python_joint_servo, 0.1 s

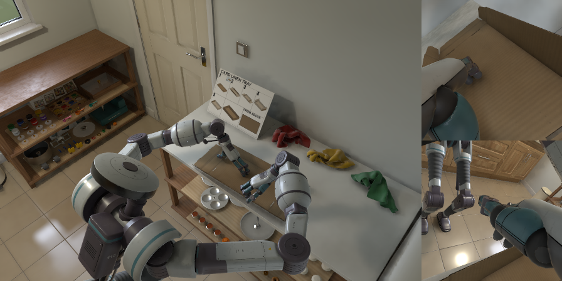R joints 125 49 -91 92 129 -92 -91, 672 -205 893, -3 1 -100, -71 70 3, 0, tips 83 118 99, 33 100 129, 7 105 137. L joints 98 36 -61 87 96 -75 -49, 779 77 797, 1 -2 -100, 2 100 -2, 119, tips 21 45 129, 30 -159 130, 6 -161 131. Torso joints 307. Base. Camera -144 -809 2293, 47 53 -71, 71 -70 -6
right.servo_j([2.180, 0.857, -1.580, 1.613, 2.248, -1.602, -1.597])
right.gripper.move(0.000)
right.move_thumb(0.083, 0.118, 0.099)
right.move_index(0.033, 0.100, 0.129)
right.move_middle(0.007, 0.105, 0.137)
left.servo_j([1.710, 0.636, -1.057, 1.523, 1.669, -1.304, -0.859])
left.gripper.move(0.119)
left.move_thumb(0.021, 0.045, 0.129)
left.move_index(0.030, -0.159, 0.130)
left.move_middle(0.006, -0.161, 0.131)
torso.move(0.307)
base.move(0.000, 0.000, 0.000)

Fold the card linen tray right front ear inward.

right.servo_j([2.182, 0.939, -1.582, 1.639, 2.241, -1.528, -1.515])
right.move_thumb(0.084, 0.117, 0.099)
right.move_index(0.033, 0.100, 0.130)
right.move_middle(0.007, 0.104, 0.137)
left.servo_j([1.708, 0.621, -1.083, 1.500, 1.647, -1.316, -0.858])
left.move_thumb(0.020, 0.041, 0.132)
left.move_middle(0.005, -0.153, 0.137)
torso.move(0.309)
